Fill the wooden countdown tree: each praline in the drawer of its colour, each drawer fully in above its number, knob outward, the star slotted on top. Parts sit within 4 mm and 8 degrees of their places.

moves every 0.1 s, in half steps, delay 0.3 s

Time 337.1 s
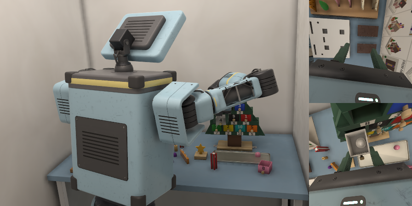C517 R576647639513589543596500471049e599577547 L468644654472595513544501590062e410584668

hold
R500500503
R502502510500500497500
R502502513
R502500510
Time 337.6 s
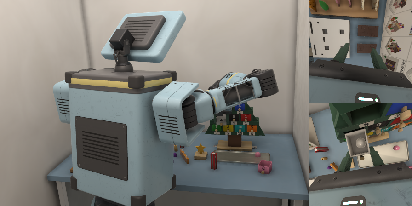C517 R577647639513589543596500471049e599577547 L468644654472595513544501590062e410584668

R503500508
R503500508
R502500510
R503500511
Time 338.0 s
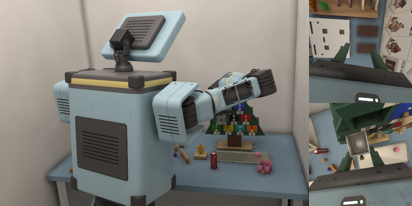C517 R577647641514589543596499471049e598578549 L468644654472595513544501590062e410584669

R503500511
R505498510
R505498510
R505498510
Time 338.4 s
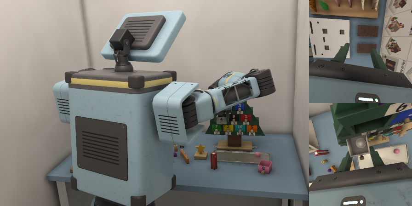C517 R578647644514589543596499471049e597578550 L468644654472595513544501590062e410584668

R505500510500502500500
R503502511
R503502511
R502502510
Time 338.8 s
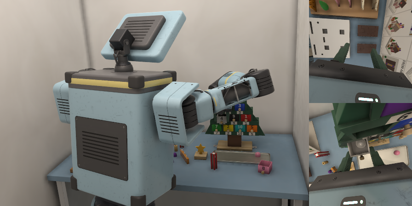C517 R578647646513589543596500471049e597578552 L468644654472595513544501590062e410584668

R503502511
R503500511
R503500508
hold
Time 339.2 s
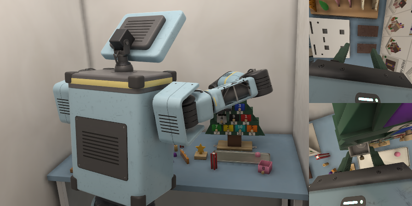C517 R579647648514589543595500470049e596579554 L468644654472595513544501590062e410584668

hold
hold
R500500500500500500514
R500500500500500500507
hold
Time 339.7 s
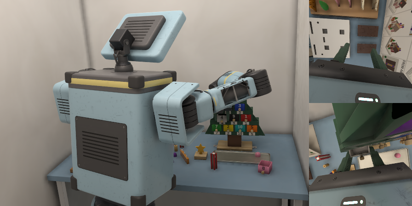C517 R579647649514589543596500470049e595579555 L468644654472595513544501590062e410584668

hold
R500500497501500499500
R498500490504498498500
R498500484507498498500
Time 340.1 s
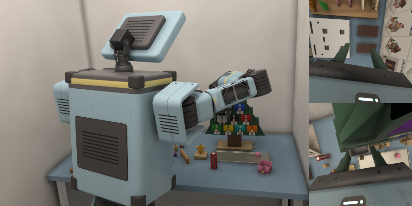C517 R579647649514589543596500470056e595579555 L468644654472595513544501590062e410584668

R497500483510498498500
R495500485510498498500
R495500485507498498500
R495500487506498500500
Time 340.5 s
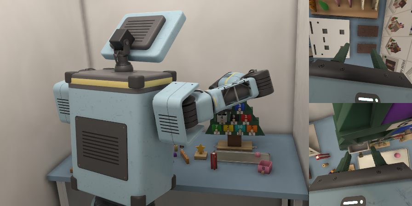C517 R579647646514587547596500472056e597579551 L468644654472595513544501590062e410584668

R498500493
hold
hold
R500500500500500500495
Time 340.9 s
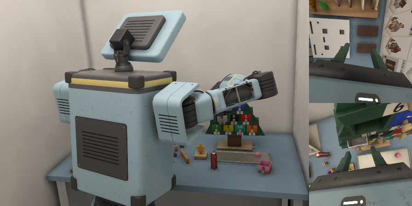C517 R578647644514585551596500473056e599580547 L468644654472595513544501590062e410584668

hold
R500500500500500500495
hold
R499500501500500500495
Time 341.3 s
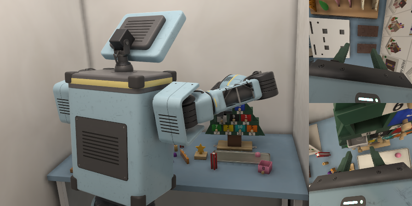C517 R578647644514585551596500473051e599580547 L468644654472595513544501590062e410584668

hold
R500500500500500500495
hold
R500502500500500500495
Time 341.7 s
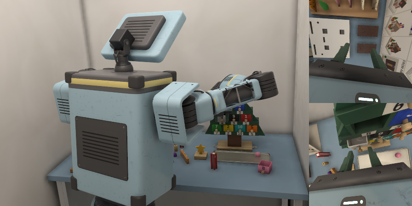C517 R578647644514585551596500473041e599580547 L468644654472595513544501590062e410584668

hold
R500500500500500500495
hold
R500500500500500500496
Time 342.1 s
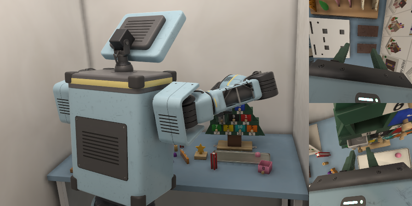C517 R578647644514585551596500473031e599580547 L468644654472595513544501590062e410584668

R500500500
hold
R502500504
R502500507
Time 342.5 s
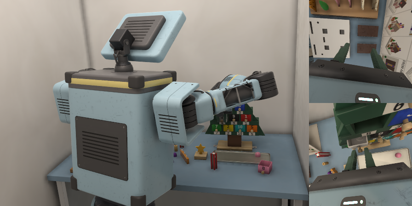C517 R578647644514585551596500473022e599580547 L468644654472595513544501590062e410584668

R503500508
R503500508
R503500508
R503500508
R503498511
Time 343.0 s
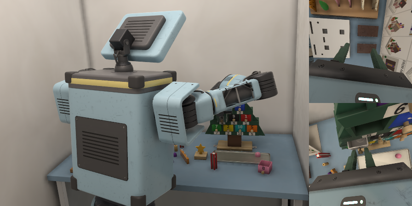C517 R579647645514585551596500473022e599580548 L468644654472595513544501590062e410584668

R503498511
R502500510
R502502507
hold
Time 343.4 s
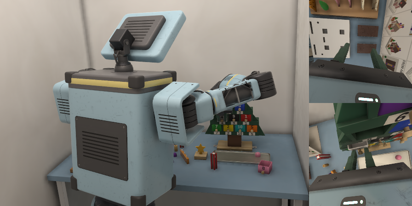C517 R579647647514585551596500473022e598580550 L468644654472595513544501590062e410584668

R500500503
R500500503
R502500504
R502500504
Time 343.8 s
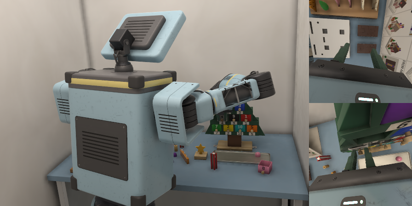C517 R579647649514585551596500473022e597580551 L468644654472595513544501590062e410584668

R502498504
R502498504
R500500503
R500500503
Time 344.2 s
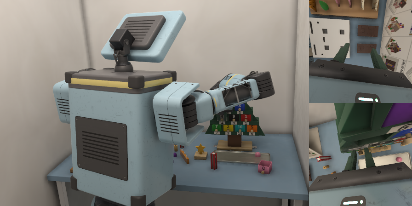C517 R580647650514585551596500473022e597580551 L468644654472595513544501590062e410584668

hold
hold
R495500487501500499512e501490493
R491500472
R489500456500502500500
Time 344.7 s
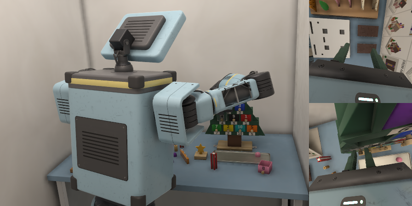C517 R580647650514585551596500473022e597580552 L468644654472595513544501590062e410584668

R494506448496502502500
R515518449489508503500
R538534451482514505500
R552546453479518508500
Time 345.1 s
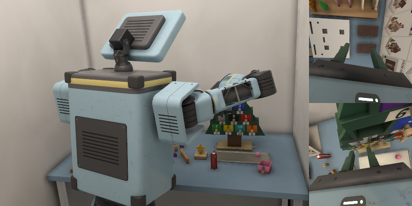C517 R578647643515585551596500472034e599579546 L468644654472595513544501590062e410584668

R562548454476520511500
R565550454476522511500
R569554456476522511500
R571556463475520512500
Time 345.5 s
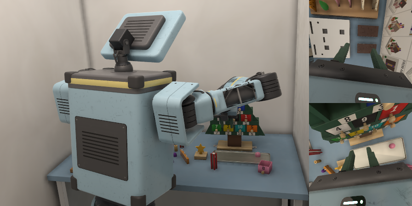C517 R586655632515591538592500462034e601581541 L468644654472595513544501590062e410584668

R569552474476518513500
R563548483478516512500
R559544487481514512500
R548538490485512510500
